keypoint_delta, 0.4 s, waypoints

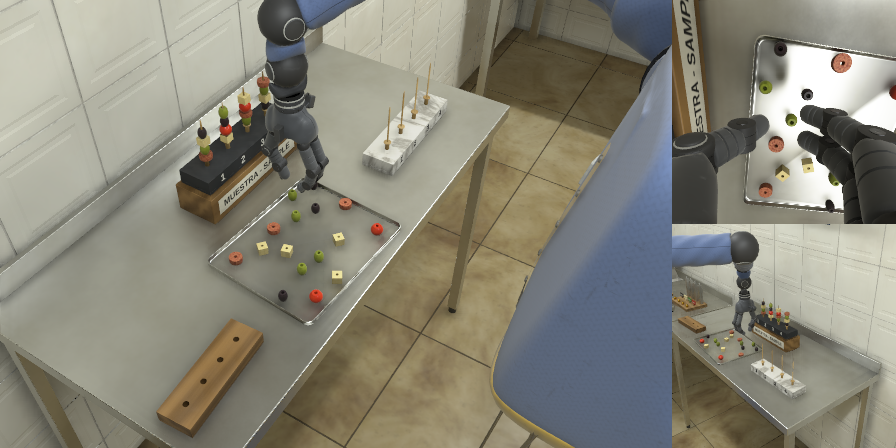R -82 962 1108, 2 100 0, 86 -2 -52, 30, tips 0 -27 177, 15 26 179, -15 26 178. Base. Camera 1070, 0 71 71, 100 0 0

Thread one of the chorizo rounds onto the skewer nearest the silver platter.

R452535441501500498493501502t500500500i500501500m500501500
